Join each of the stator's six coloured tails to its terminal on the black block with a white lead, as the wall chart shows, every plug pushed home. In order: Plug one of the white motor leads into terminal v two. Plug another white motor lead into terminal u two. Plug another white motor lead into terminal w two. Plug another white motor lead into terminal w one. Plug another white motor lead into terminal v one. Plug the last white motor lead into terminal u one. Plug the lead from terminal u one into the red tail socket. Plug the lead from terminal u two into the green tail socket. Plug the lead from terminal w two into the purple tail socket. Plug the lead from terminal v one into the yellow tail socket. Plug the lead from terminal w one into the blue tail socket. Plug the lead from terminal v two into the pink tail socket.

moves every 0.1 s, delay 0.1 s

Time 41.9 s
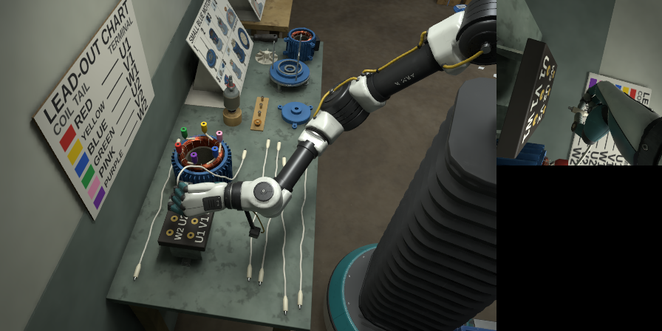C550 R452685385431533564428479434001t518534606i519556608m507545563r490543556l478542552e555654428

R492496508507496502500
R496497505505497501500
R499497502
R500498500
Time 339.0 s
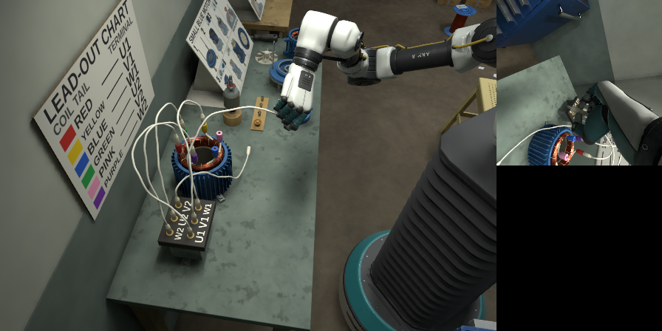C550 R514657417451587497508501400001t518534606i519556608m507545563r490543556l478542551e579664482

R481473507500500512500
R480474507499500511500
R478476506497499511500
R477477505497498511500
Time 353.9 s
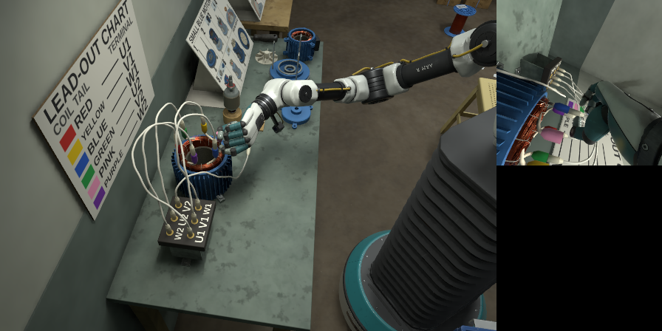C550 R474676418404521481517490402012t517527607i517567608m507543573r490541563l478540557e590679478

R514486501
R511484501
R509484501l501499501
R508485501
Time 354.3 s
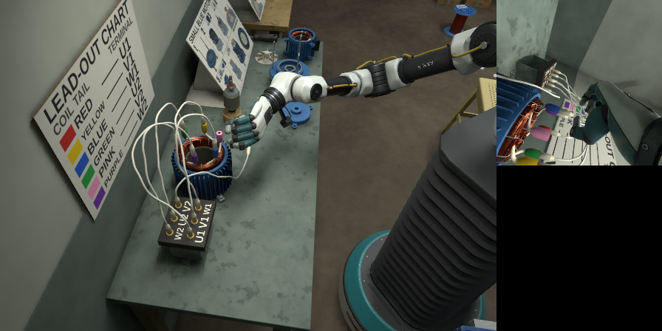C550 R480671419404521481517490402013t517527607i517567608m506544574r490541565l478540559e592677483

R507489500
R505492500
R503495500
hold
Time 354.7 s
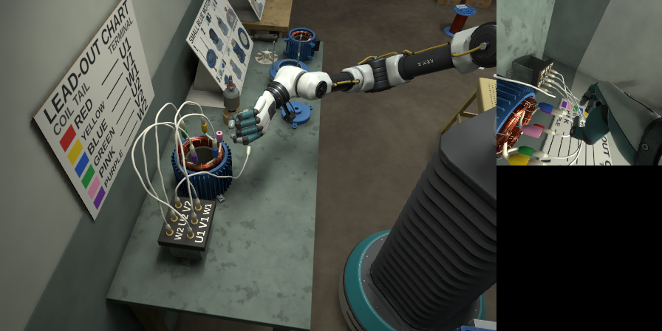C550 R482668420404521481517491402013t517527607i517567608m506544574r490541566l479539559e593675486

hold
R502500500500500498500
R503501502500501496500t500501499
R504503503500502494500i500499500
R504506504500503492500
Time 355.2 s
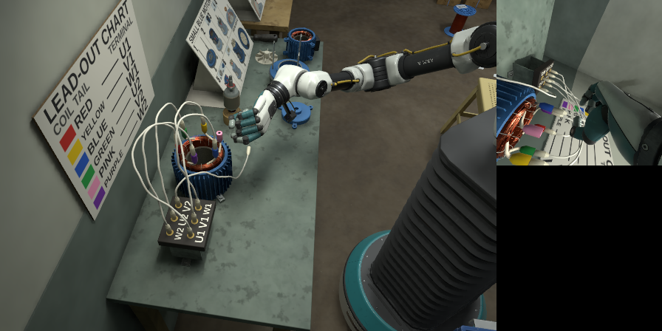C550 R482668420405524481517490402013t517528607i517567608m506544574r490541566l479539559e593675487

R505508507500505489500
R505509509500507487500
R506509511500509486500
R505509511500510486500
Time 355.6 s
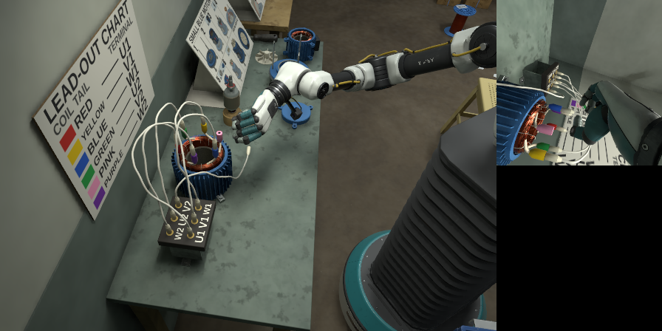C550 R483672423407535486510488401012t517528606i517566608m506544574r490541566l479539559e594674488

R505508512499511486500
R504508512499512486500
R505508512499513487500
R505508511498513488500
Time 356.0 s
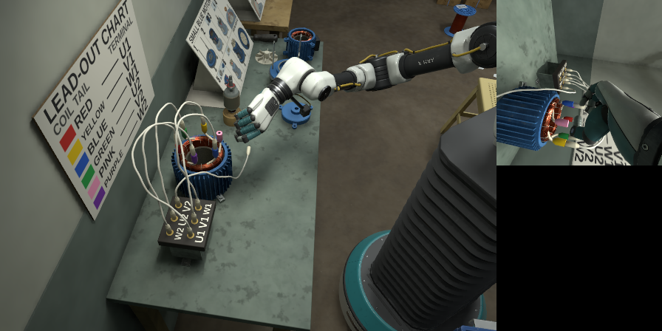C550 R486677429416554500492487401012t517528606i517566608m506544574r490541566l479539559e594675488

R507508511498514489500
R507509512498514489500
R508509512498515490500
R508509512498515490500
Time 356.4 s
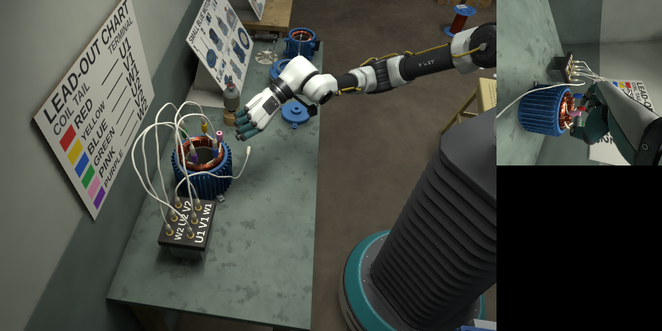C550 R488682434427567513472487405012t517528606i517566608m506544574r490541566l479539559e595676486

R509509512498515491500
R510509513497515491500
R510509513497516492500
R509509514497517493500
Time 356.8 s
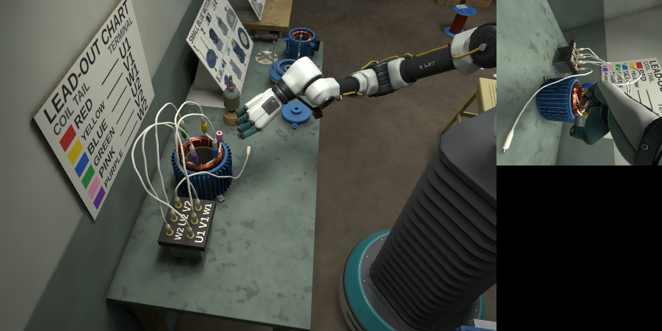C550 R492686440440577524451489413012t517528606i517566608m506544574r490541566l479539559e596678485

R509510514497517493500
R508511514496517494500
R506511513496516494500
R505512512496516495500
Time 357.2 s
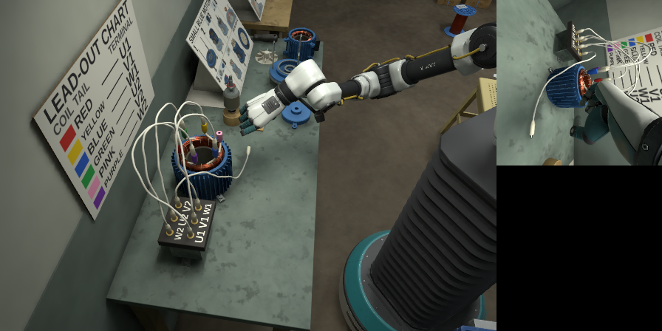C550 R495691446455583532432490428012t517528606i517566608m506544574r490541566l479539559e598680485

R503511511496517495500
R502512510496517496500
R501512508496517496500
R501512508496517497500
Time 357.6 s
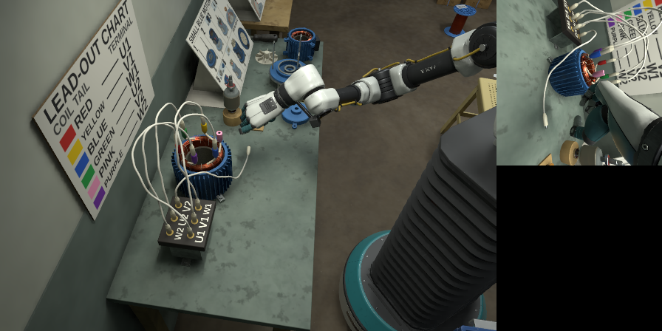C550 R497697451468588535417492446012t517528606i517566608m506544574r490541566l479539559e598683481

R499512508496517497500
R498512508496517497500
R497511506495517497500
R497511506495517497500
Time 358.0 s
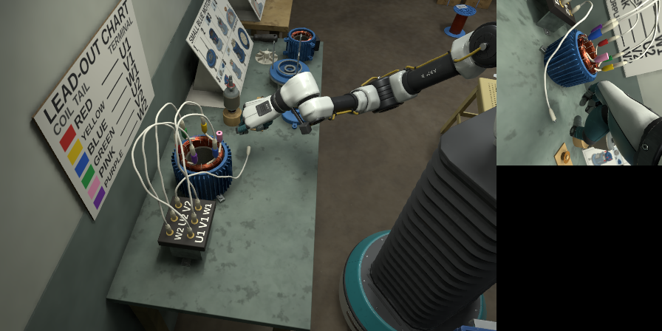C550 R497702454481591536406493467012t517528606i517566608m506544574r490541566l479539559e597686475

R496511506495517498500
R497511506496517498500
R497510505496516499500
R497509503497515499500
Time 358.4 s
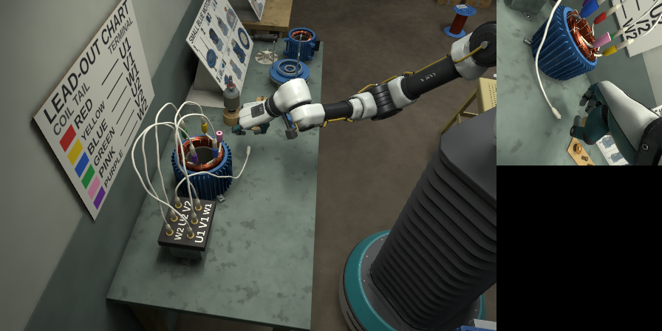C550 R495708457492594532401495490012t517528606i517566608m506544574r490541566l479539559e595687469

R497507503498512500500
R498505502498510500500
R499502502498507500500
R500501501499504500500
